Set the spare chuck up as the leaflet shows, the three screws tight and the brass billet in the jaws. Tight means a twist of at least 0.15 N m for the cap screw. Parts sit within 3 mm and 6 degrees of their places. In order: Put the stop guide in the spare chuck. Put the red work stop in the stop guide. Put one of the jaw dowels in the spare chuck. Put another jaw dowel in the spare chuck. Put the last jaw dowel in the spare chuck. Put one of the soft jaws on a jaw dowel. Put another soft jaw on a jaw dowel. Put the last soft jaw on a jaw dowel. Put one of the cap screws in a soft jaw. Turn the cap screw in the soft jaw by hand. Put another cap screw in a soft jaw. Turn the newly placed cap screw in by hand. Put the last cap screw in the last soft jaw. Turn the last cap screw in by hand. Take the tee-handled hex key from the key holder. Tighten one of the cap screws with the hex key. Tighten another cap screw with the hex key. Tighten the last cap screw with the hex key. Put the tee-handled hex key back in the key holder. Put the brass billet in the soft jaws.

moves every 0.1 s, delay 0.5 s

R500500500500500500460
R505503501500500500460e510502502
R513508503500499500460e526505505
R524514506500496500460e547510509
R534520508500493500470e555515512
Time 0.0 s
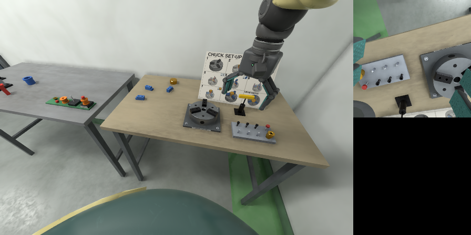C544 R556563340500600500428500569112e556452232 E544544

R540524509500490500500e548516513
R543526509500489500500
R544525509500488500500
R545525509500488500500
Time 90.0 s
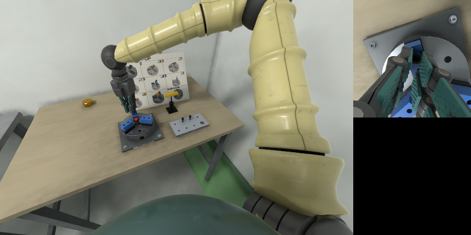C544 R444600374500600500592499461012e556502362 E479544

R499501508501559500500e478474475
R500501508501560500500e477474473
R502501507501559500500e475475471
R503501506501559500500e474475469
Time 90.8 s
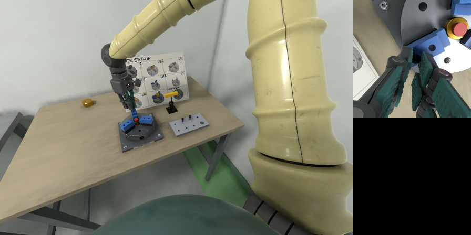C544 R442600380500600499444499417012e539481343 E479544

R507501498501559499500e464484461
R506501497500559499500e462487460
R505501496500557499500e461491462
R503501495500549498500e465494467
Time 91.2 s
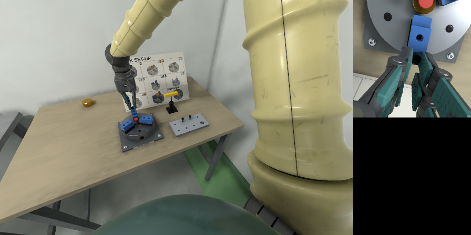C544 R445600381499600499400499492012e527472329 E479544

R502501496501537498514
R500501498500519499509
hold
hold
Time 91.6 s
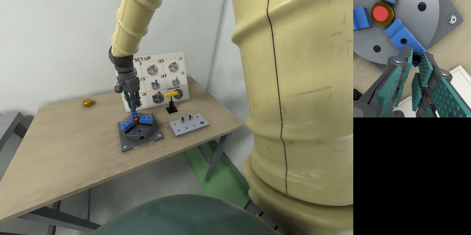C544 R448600380499600499431500572012e513466313 E479544

R501500500500493500500
R498499502500470500500
R496500505500449500500
R495501506500442500500e537509538
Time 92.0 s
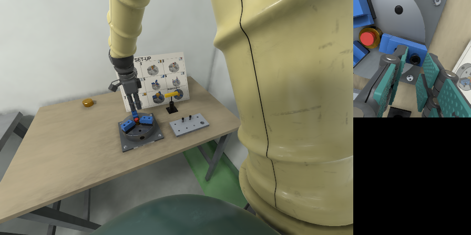C544 R449601379500600500460500591021e506466307 E479544

R493500504500441500500e537512539
R492499502500441500500e534514538
R492499500500441500500e532516536
R492500498500441500500e530519535
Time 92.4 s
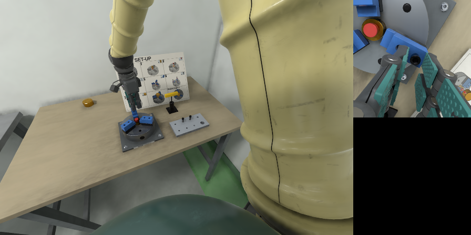C544 R448601380500600500426500568021e513467314 E479544

R493500497500441500500
R494500495500441500500
R495500494499441500500e526524531
R496500493499441500500e526526531
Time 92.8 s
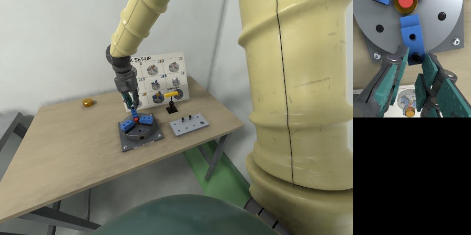C544 R445600381500600500401501485021e528473330 E479544

R498501493500441500500e524526528
R499500492500441500500
R501500491499441500500
R503500492499442500500e521525522
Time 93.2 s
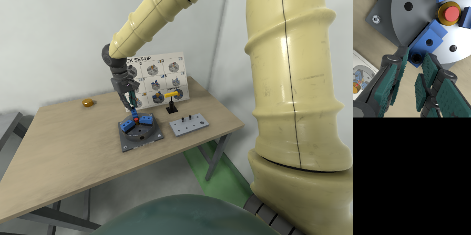C544 R442600379501600500451501413021e539482344 E479544

R504501494500444500500e520526521
R505500495500444500500e519526519
R506500496499443500500e518525517
R507500498499444500500e517524515
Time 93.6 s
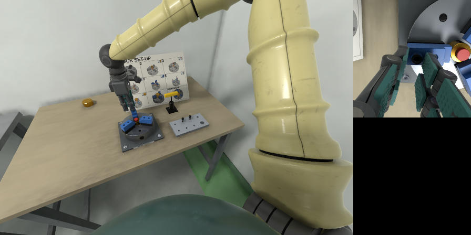C544 R442600376500600500538500407021e549493355 E479544

R507501499500446500500e516523514
R507501500500447500500e514523513
R506500501500448500500e512522511
R505500503500452500500e511520509
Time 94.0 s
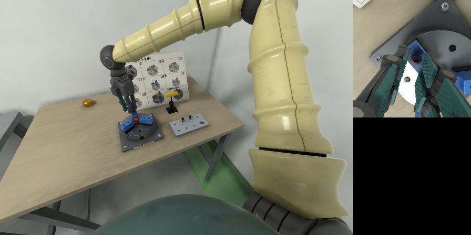C544 R444600374500600500595500468021e557504363 E479544

R504500503500457500500e508518508
R503500503500469500479e505512506
R501500501500485499500
hold
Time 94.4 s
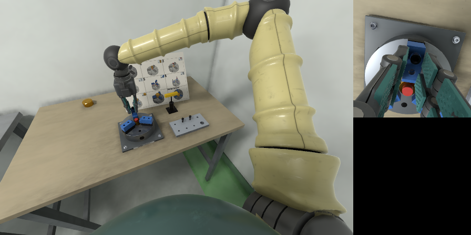C544 R447600374500600500589500546021e564514368 E479544

hold
hold
hold
R498499498500522500500
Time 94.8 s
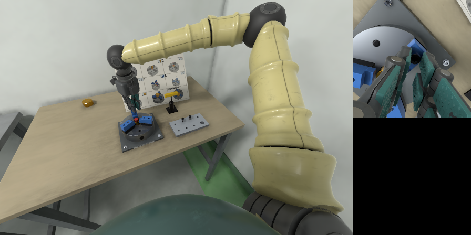C544 R448600375500600500559500581012e566519371 E479544

R496499496500544500500e493484492
R494499496500552500500e491481491
R494499497500552500500e489479489
R493500498501552500500e487478488
R493500500501553500500e486477487
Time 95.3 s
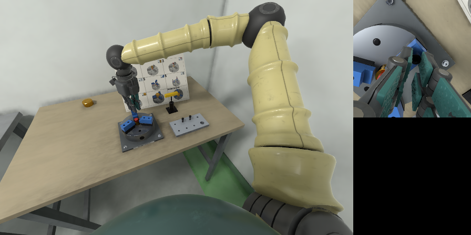C544 R448600375500600500568500573012e565517370 E479544

R493499501500554500500e485476486
R493499503500556500500e484476484
R493500504501557500500e482476482
R494500505501556500500e481475481
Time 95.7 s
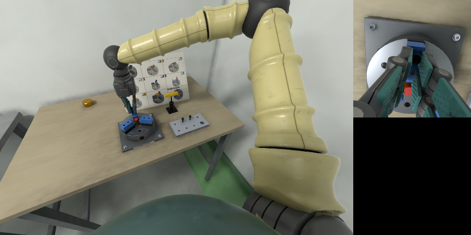C544 R445600374500600500600500504012e560508366 E479544

R495499506501556500500e481474480
R497499507501558500500e480474478
R498499508501559500500e478474476
R500499508501558499500e477475474
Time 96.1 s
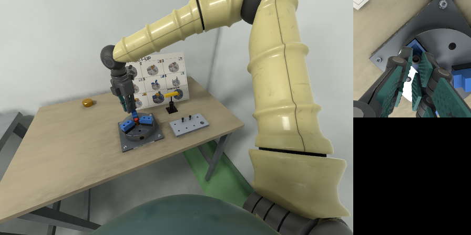C544 R442600375500600499569499428012e553498359 E479544

R501499507501558499500e476475472
R503499507501560499500e475474469
R505499506501560500500e474475467
R506499504501559499500e472476466
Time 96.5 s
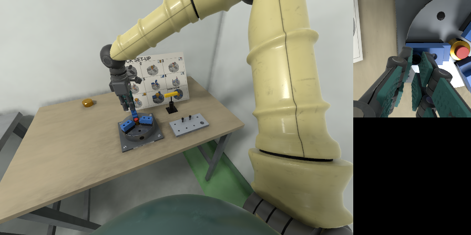C544 R441601378500600499489499401012e545488350 E479544

R507499503501558499500e469478464
R507499501501559499500e467480463
R507500499501559499500e466483462
R507500497500559499500e463486460
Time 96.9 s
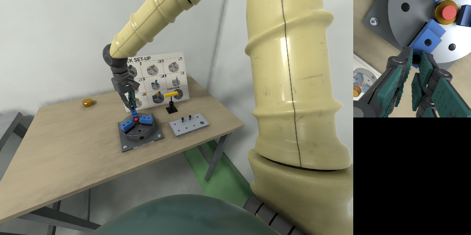C544 R443601381499600499415499447012e535478338 E479544

R506500496500558499500e462489460
R504499495500551498500e465493465
R503499496500540498515e470496472
R501499498500522499509e483498483
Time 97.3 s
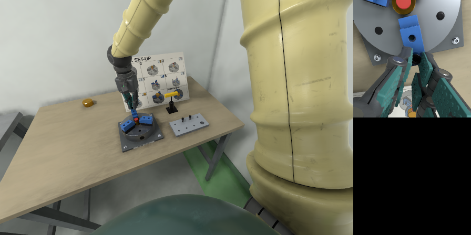C544 R446601381499600500405499532012e522469323 E479544

hold
R500501499500501500500
R500501500500496500500
R498500502500475499500
